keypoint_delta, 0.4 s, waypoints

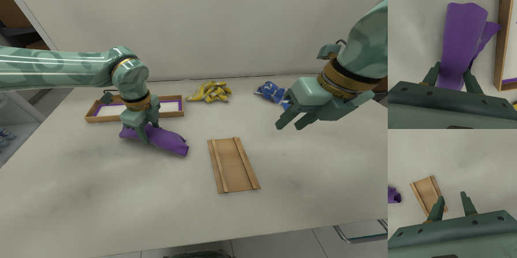R 240 236 223, -2 99 17, 100 2 0, 39. L -144 337 278, 0 100 0, 34 0 94, 54. Base. Head -6 49. Camera 1184, 0 75 66, 100 0 0

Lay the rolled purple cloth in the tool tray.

R500500500 L487480503492500498506500503 B500500500
